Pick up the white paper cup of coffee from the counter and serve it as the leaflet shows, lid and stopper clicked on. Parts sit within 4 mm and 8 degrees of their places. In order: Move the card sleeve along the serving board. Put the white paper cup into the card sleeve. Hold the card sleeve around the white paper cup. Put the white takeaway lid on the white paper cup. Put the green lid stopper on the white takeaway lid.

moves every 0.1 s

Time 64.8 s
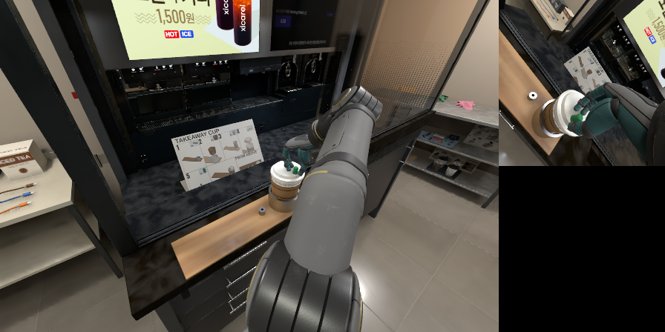C535 R533580356505600507435498576028t512517604i519557606m503559605e516555270

Rt500493500i499512499
Rt500499500i499503500
Rt500502500
R499497501
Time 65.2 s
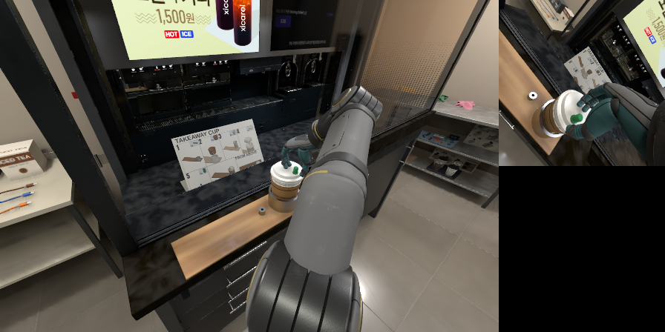C535 R533579356505600507435498576037t513514604i518564605m503564605e516555270

R499492501
R500484499499501501500
R500476494499504503500
R500475486497509506500
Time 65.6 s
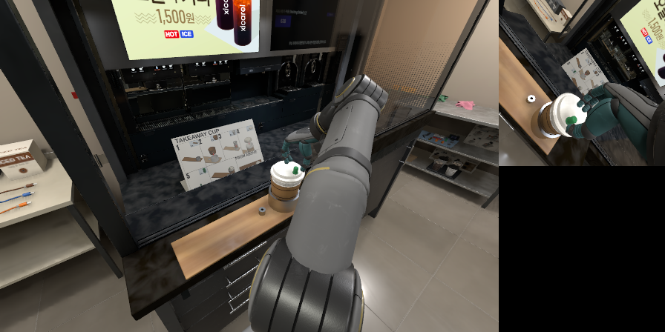C535 R533574355504600506437498577036t513515604i518564605m503564605e516555270

R500479475496514509500
R500485465494519513500e482503483
R499489459493522515500
R499490457492523516500
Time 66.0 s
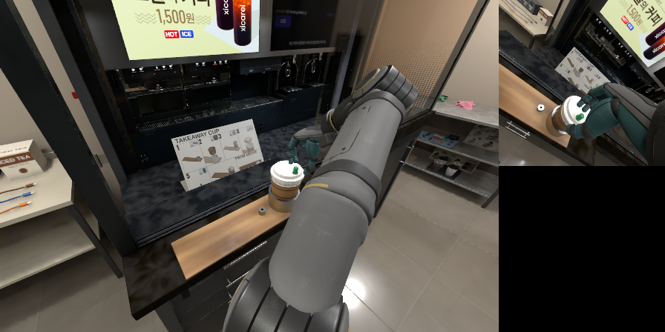C535 R533568343489599500456495590036t513515604i518564605m503564605e511556265

R499490457492524516500
R500490459492522515500
R500492464493520513500
R500494471494516511500
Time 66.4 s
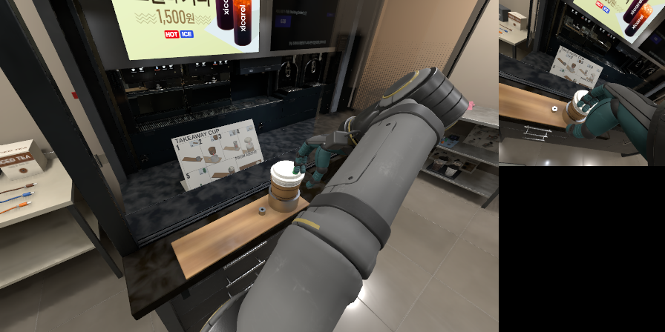C535 R532565329472596497481497598036t513515604i518564605m503564605e504559258

R500495479495512508500
R500497487497507505500
hold
hold
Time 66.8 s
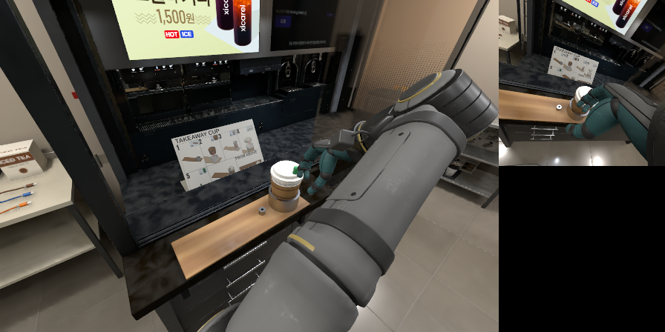C535 R532564324466594497489500599036t513515604i518564605m503564605e502560256

hold
hold
hold
hold
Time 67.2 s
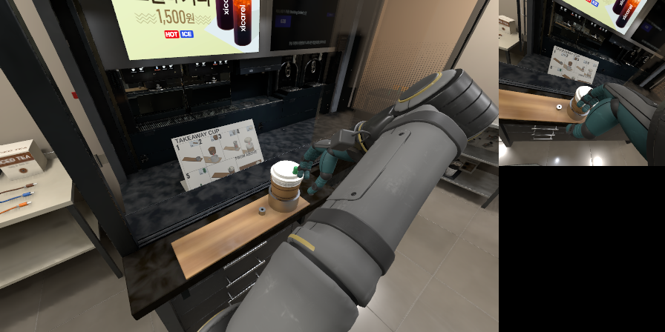C535 R532564324466594497489500599036t513515604i518564605m503564605e502560256

hold
hold
hold
hold
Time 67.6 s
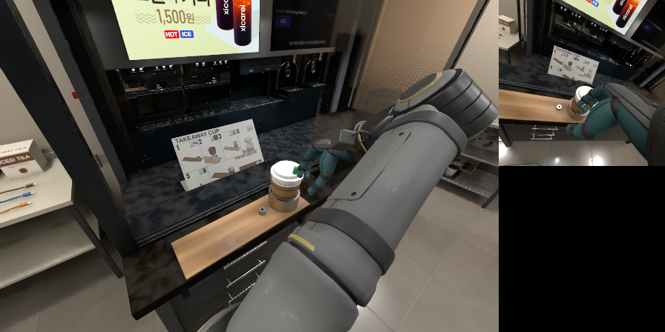C535 R532564324466594497489500599036t513515604i518564605m503564605e502560256

hold
hold
hold
hold
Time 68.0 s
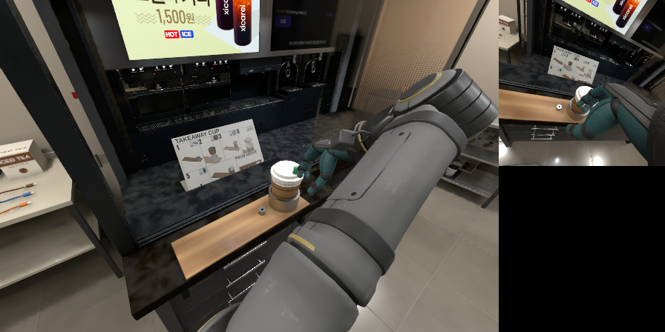C535 R532564324466594497489500599036t513515604i518564605m503564605e502560256

hold
hold
hold
hold
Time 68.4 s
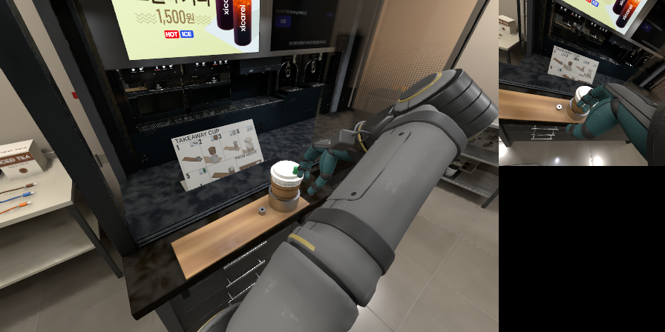C535 R532564324466594497489500599036t513515604i518564605m503564605e502560256

done
